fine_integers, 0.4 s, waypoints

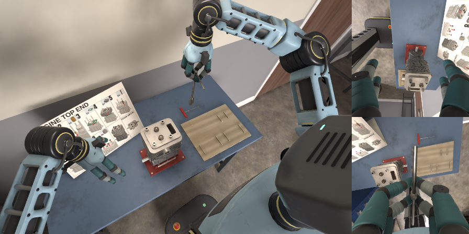R 481 -105 476, 0 0 -100, -25 -97 0, 0, tips 19 2 127, 19 8 132, -19 7 132, -19 1 127. L 418 260 345, 0 -31 -95, 100 1 0, 112, tips 19 66 131, 19 -66 131, -19 -66 131, -19 66 131. Base. Camera 149 219 923, 42 -34 -84, -55 -83 6
48102,-10547,47577,31143,-3967,55,0,1857,171,12653,1857,787,13225,-1857,733,13222,-1857,101,12675,41791,26007,34537,20412,20624,-3296,11170,1900,6593,13092,1857,-6607,13114,-1857,-6638,13087,-1857,6645,13101,0,0,0

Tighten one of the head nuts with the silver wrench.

48119,-10738,47617,31161,-3971,52,0,1857,3172,9960,1857,-4210,7183,-1857,-4183,7167,-1857,4141,7733,41806,25832,34588,20429,20632,-3262,11170,1893,6566,13127,1857,-6550,13109,-1857,-6567,13108,-1857,6567,13099,-662,3462,-633
